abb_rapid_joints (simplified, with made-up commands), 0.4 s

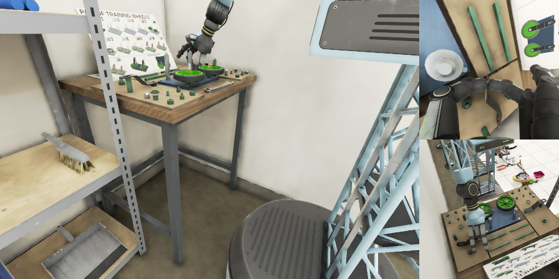R joints 47 50 21 106 25 0 -37, 747 -331 836, 50 -2 -87, 79 -41 46, 0, tips 0 -15 157, 30 95 177, 0 7 160, -30 96 176. Torso joints 525. Base. Camera 149 586 1012, 40 -78 -49, -88 -48 3
MoveAbsJ [46.7,49.7,20.9,106.5,24.9,0.3,-36.5], v10, fine, tool0;
g_MoveTo 0.0;
Set_thumb [0.0,-14.6,157.3];
Set_index [30.3,94.6,176.6];
Set_middle [0.0,7.4,159.5];
Set_ring [-30.3,95.9,175.7];
Set_torso [525.5];
Set_base [0.0,0.0,0.0];

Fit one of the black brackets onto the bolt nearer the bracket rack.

MoveAbsJ [62.0,55.9,37.2,110.9,17.8,-10.6,-40.4], v200, fine, tool0;
Set_thumb [0.0,-12.7,156.2];
Set_index [30.3,94.6,176.7];
Set_middle [0.0,3.1,157.0];
Set_ring [-30.3,96.5,175.4];
